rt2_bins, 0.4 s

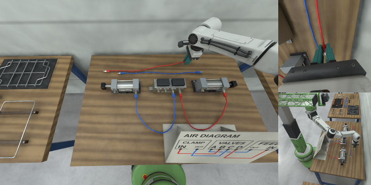R 926 -115 938, 1 0 -100, 100 7 1, 14. Base. Head 0 69. Camera 498 195 1479, 36 0 -93, 0 -100 0

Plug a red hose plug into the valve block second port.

0 104 150 171 128 128 165 254 128 128 128 128 128
